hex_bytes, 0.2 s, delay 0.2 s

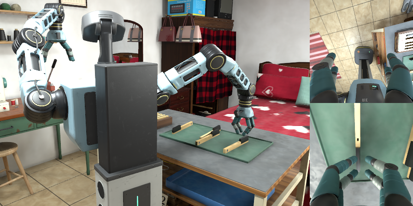R 449 454 1314, 0 100 0, -71 0 71, 16, tips 19 -16 131, 19 16 131, -19 16 131, -19 -16 131. L -463 91 1313, 0 100 0, 83 0 56, 112, tips 19 66 131, 19 -66 131, -19 -66 131, -19 66 131. Base. Camera 520, 0 23 97, 100 0 0

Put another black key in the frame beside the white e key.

800800800800800800DCF800800800800800800800800800800800800800800800800800800000800800800800800800800800800800800800800800800
